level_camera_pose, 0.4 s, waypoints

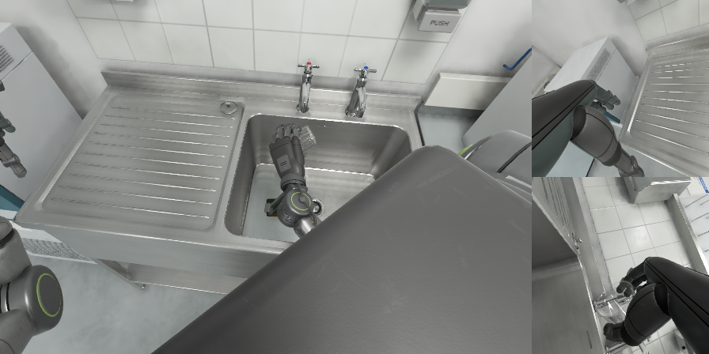R 82 649 566, 38 47 80, -52 -60 61, 60, tips 19 16 148, 25 93 149, 5 95 149, -15 94 144, -33 90 130. L -502 421 362, 0 100 0, 61 0 -79, 114, tips 18 13 147, 25 -124 148, 5 -124 149, -15 -125 145, -33 -123 122. Camera 1001, 0 82 57, 100 0 0
R520662391538547580448440561060t500500500i500500500m500500500r500500500l500500500 L375605340500600500561500421114t500500500i500500500m500500500r500500500l500500500

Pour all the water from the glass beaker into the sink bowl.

R522662392529557577458435564045t500526496i500488498m501491499r500497500l500501500
